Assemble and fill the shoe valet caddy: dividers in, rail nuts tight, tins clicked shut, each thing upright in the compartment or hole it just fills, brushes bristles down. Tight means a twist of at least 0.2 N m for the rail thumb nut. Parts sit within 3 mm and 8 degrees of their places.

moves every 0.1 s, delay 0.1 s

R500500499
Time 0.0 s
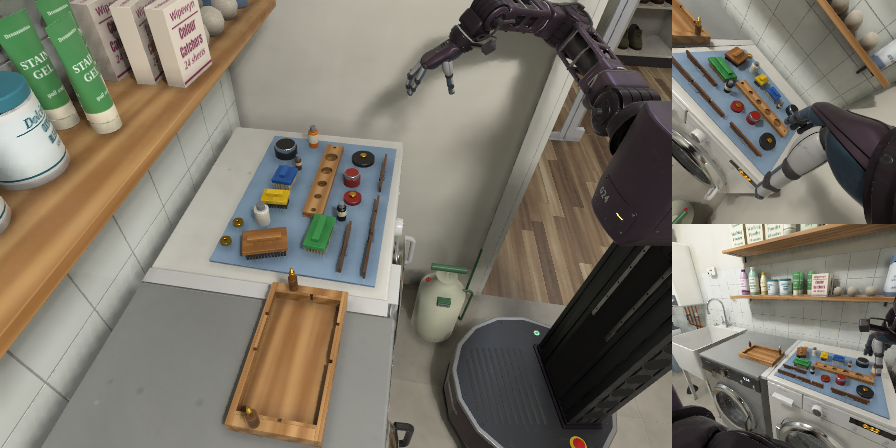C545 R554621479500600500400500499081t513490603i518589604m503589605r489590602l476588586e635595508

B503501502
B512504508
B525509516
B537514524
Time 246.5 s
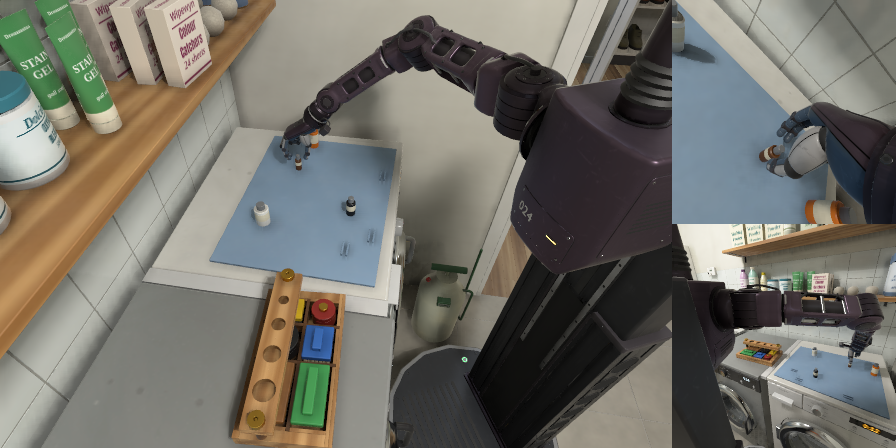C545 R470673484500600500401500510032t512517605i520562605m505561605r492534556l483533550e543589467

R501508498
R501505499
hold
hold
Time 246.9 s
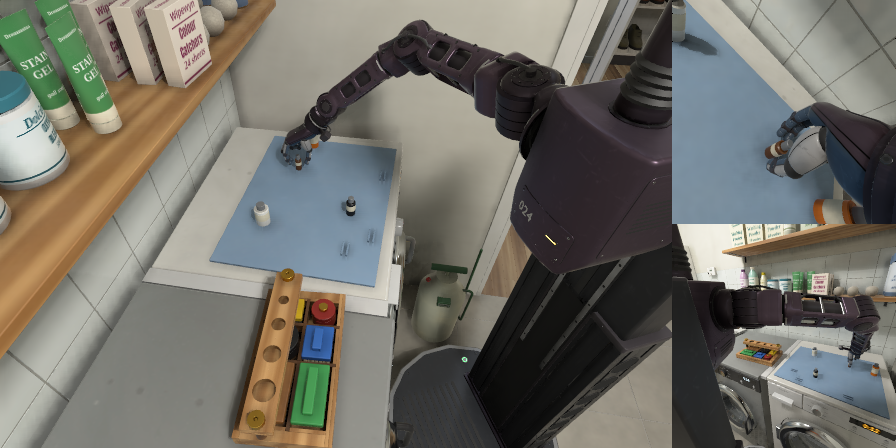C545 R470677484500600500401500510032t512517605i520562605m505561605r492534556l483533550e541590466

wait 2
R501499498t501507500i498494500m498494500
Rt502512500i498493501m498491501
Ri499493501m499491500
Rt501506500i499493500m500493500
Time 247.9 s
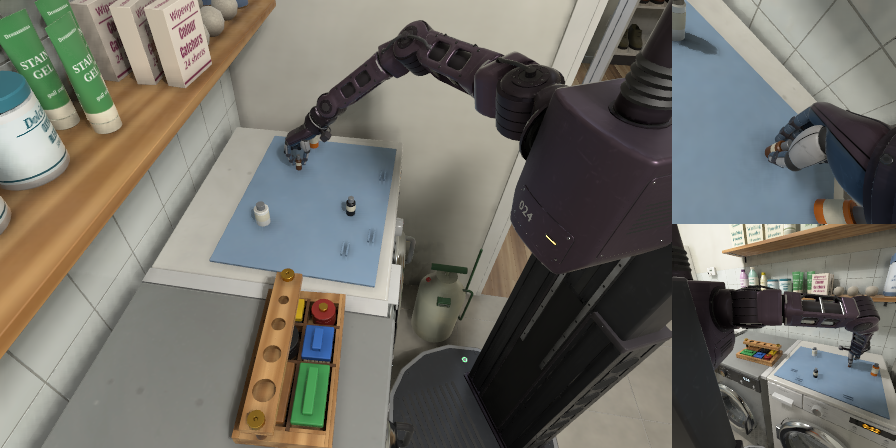C545 R470677484499600500401499510013t514526605i518552606m503551606r492534556l483533550e541591466

Rt499509496i499491496
Rm500496497
Rt500514495
hold
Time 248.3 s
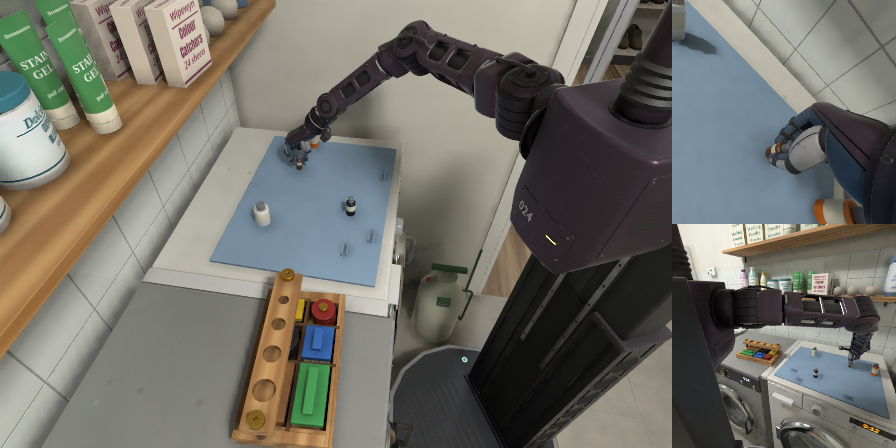C545 R470677484499600500401499510012t513525605i517549604m503549604r492534556l483533550e541591466

R501497496
R501491488500500499500
R501486479500499499500
R502484469500498500500
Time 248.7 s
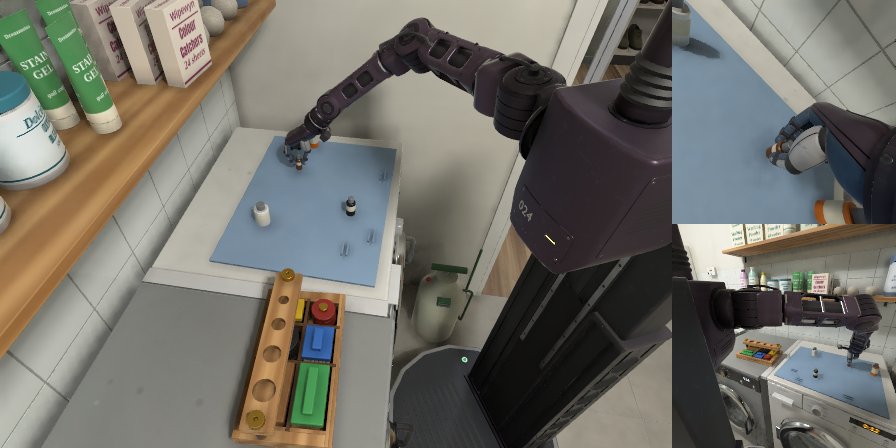C545 R470675482500600500401500510011t513526604i517550605m503550604r492534556l483533550e542589467

R503486461500498500500
R502487457500498500500
R500487451500497500500
R499486445500497500500
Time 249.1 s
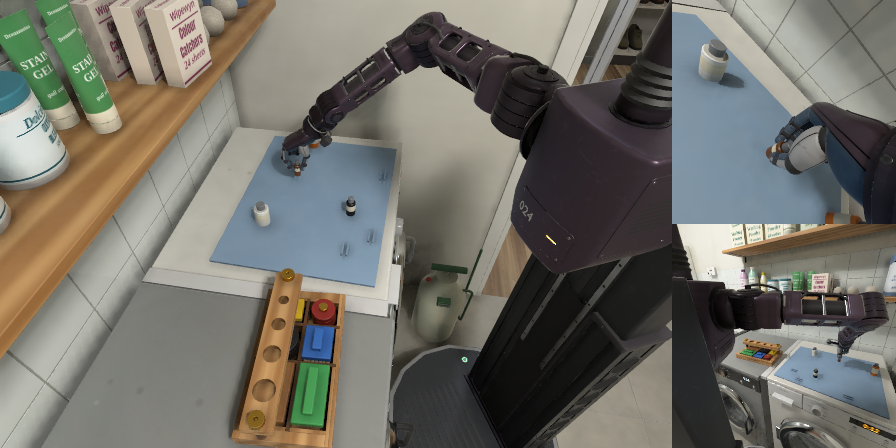C545 R470670466500600500400500507011t513526604i517550605m503550604r492534556l483533550e547587469

R500485441500497500500
R502485441500497499500
R503486443500496499500
R502487445500496499500
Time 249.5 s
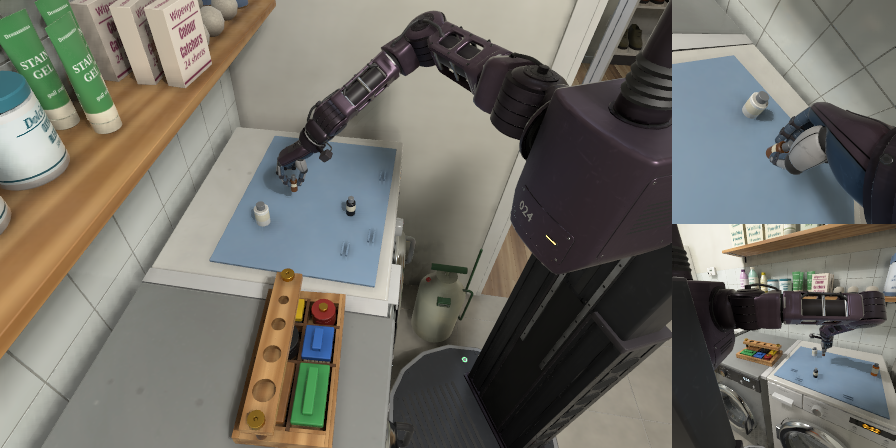C545 R470663443501600501400501503011t513526604i517550605m503550604r492534556l483533550e546587469

R502486443500496500500
R503485441500496500500
R504487441499496499500
R504489440499497499500
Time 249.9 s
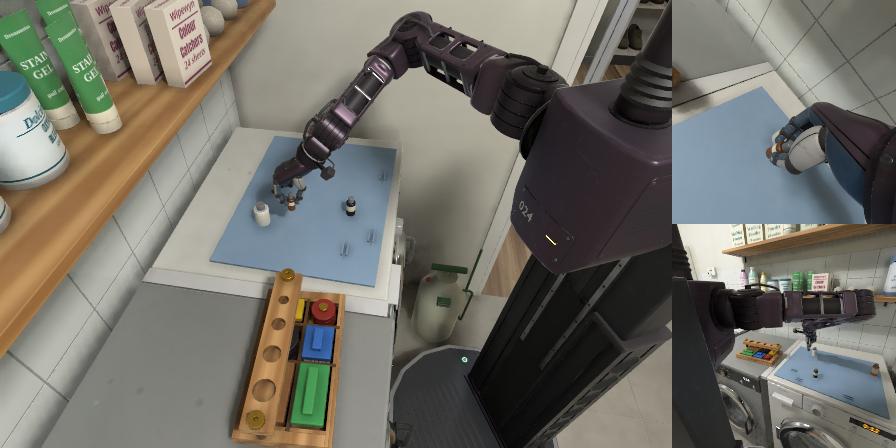C545 R471658419501600501400501497011t513526604i517550605m503550604r492534556l483533550e538586465

R503488441500497499500
R502485441500496500500
R501484441500496500500
R502485443500496499500
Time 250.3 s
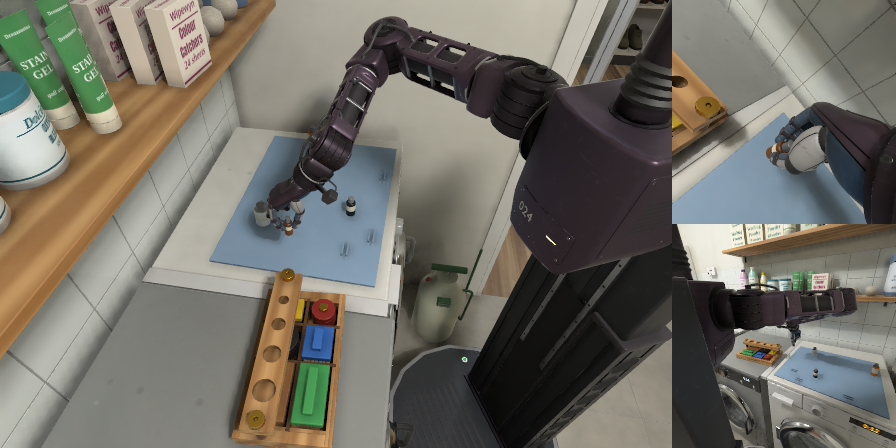C545 R472652395501600500400501492011t513526604i517550605m503550604r492534556l483533550e524585456

R502486444500496499500
R502486444500497500500
R502493446500497500500
R501502448499497500500
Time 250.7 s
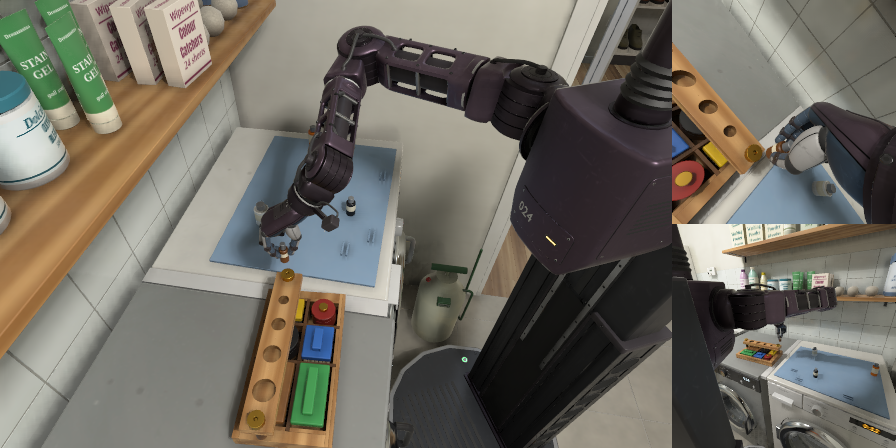C545 R472647372502600501401502487011t513526604i517550605m503550604r492534556l483533550e510583441

R501514463e481499464
R501520480500499500500
R500517493
R501511498
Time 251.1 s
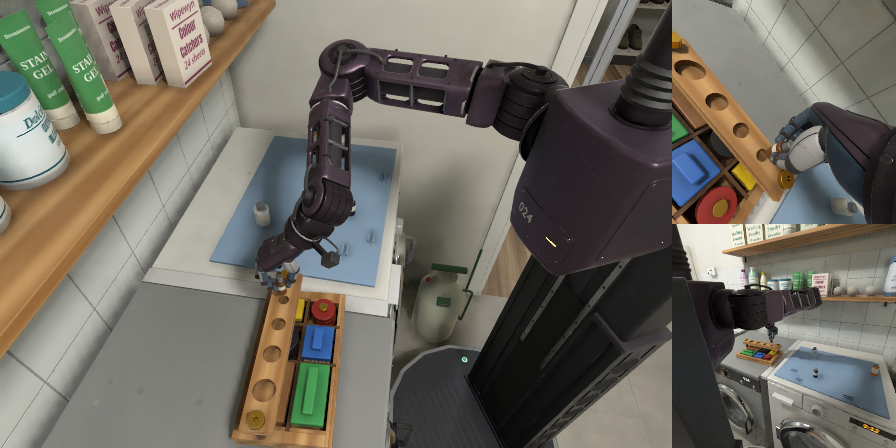C545 R472653359503600501401503485011t513526604i517550605m503550604r492534556l483533550e502584426

R501504499
hold
hold
hold
